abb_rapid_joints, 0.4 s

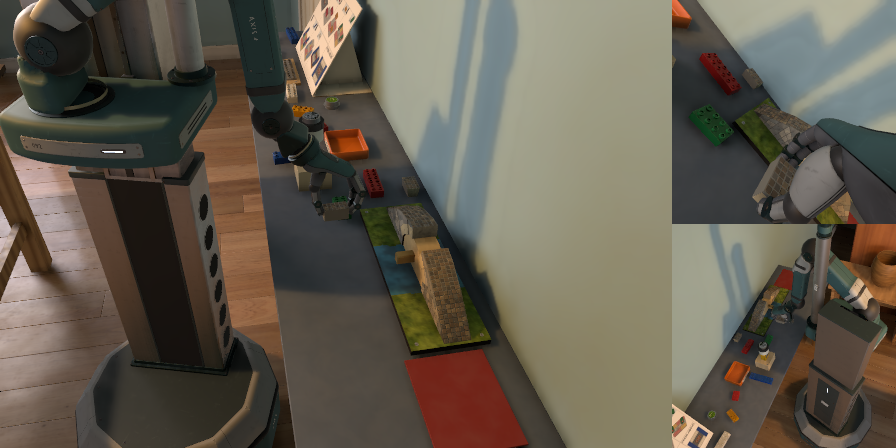R joints -98 46 128 -33 -14, -10 453 895, 14 5 -99, -33 94 0, 45, tips 15 15 124, 21 74 126, 4 75 126. Torso joints 761. Base. Camera 887 553 1565, -78 -9 -62, -12 99 1
MoveAbsJ [-98.1,46.2,128.2,-32.5,-14.3], vmax, fine, tool0;
g_MoveTo 44.5;
Set_thumb [15.4,15.0,124.4];
Set_index [20.7,74.5,125.7];
Set_middle [4.2,74.6,125.5];
Set_torso [761.1];
Set_base [0.0,0.0,0.0];

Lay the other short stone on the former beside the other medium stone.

MoveAbsJ [-97.2,38.2,130.8,-26.9,-15.2], vmax, fine, tool0;
g_MoveTo 29.6;
Set_thumb [16.4,36.2,120.9];
Set_index [20.3,61.5,123.3];
Set_middle [4.5,67.4,123.7];
Set_base [0.1,0.0,0.0];
